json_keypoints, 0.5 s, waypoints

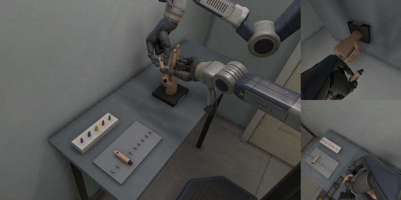R 463 29 226, -55 33 -77, 84 20 -51, 11, tips 15 33 125, 24 59 126, 6 59 125, -10 40 66, -21 39 60. L 439 34 205, 95 26 -18, -15 87 47, 5, tips 16 -32 124, 16 -59 126, 6 -44 70, -10 -40 62, -21 -40 57. Base. Camera 153 576 650, 38 -61 -69, -80 -59 9
{"right": {"points": [528.0, -10.3, 318.4, 449.4, 25.6, 233.7, 475.7, 32.0, 217.8], "thumb": [15.0, 32.9, 124.9], "index": [23.9, 59.5, 126.0], "middle": [6.1, 59.0, 125.2], "ring": [-10.1, 40.1, 65.9], "little": [-21.3, 39.0, 59.8]}, "left": {"points": [325.1, 3.0, 226.7, 437.4, 44.3, 211.3, 441.0, 22.8, 199.6], "thumb": [16.0, -31.6, 124.3], "index": [15.7, -58.7, 126.1], "middle": [6.4, -44.0, 70.4], "ring": [-9.5, -40.4, 62.5], "little": [-21.2, -39.7, 56.8]}, "base": [0.0, 0.0, 0.000]}

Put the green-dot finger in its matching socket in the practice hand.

{"right": {"points": [528.0, -10.3, 318.3, 454.1, 26.8, 230.7, 470.9, 30.9, 220.6], "thumb": [17.3, 58.8, 114.7], "index": [21.7, 45.9, 120.6], "middle": [6.1, 50.0, 120.2], "ring": [-10.0, 40.1, 62.1], "little": [-20.3, 39.5, 55.9]}, "left": {"points": [323.1, 2.5, 227.4, 435.0, 46.2, 213.4, 439.4, 19.9, 199.1], "thumb": [15.6, -27.4, 124.4], "index": [15.1, -63.0, 125.9], "middle": [6.4, -44.0, 71.1], "ring": [-9.6, -40.4, 62.5], "little": [-21.7, -39.7, 56.9]}, "base": [-0.1, 0.1, 0.000]}
